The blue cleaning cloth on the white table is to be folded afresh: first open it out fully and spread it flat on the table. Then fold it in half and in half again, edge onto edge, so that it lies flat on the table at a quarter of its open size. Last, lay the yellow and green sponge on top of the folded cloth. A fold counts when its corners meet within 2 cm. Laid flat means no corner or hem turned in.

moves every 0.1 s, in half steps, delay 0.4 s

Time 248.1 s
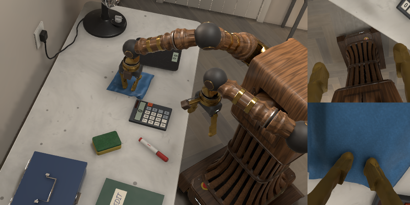C551 R507807519500600500595500469009e574714504 L569767448500600500444500583100e634720408

hold
hold
hold
hold
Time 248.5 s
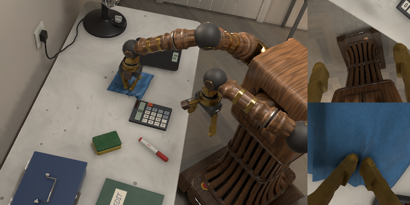C551 R507807519500600500595500469002e574714504 L569767448500600500444500583100e634720408

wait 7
R504498502500500500521
hold
hold
R502500502
hold
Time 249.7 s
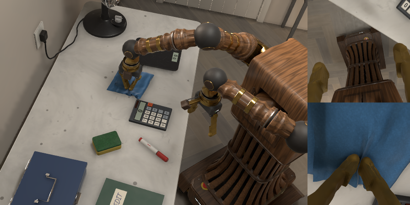C551 R507807519500600500595500469005e574714504 L569767448500600500444500583100e634720408

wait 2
R502502502500500500490
R502502502500500500490
R504502502500500500490
R504502502500500500494
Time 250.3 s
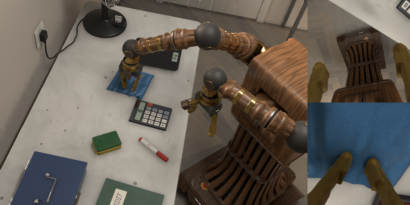C551 R507807519500600501595500469022e574714504 L569767448500600500444500583100e634720408

R504502500500500500495
R502500500
hold
hold
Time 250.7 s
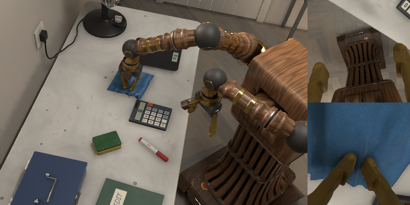C551 R507807519501600501595500469003e574714504 L569767448500600500444500583100e634720408

hold
hold
R502498502498500502525
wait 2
R504500502500500500500
hold
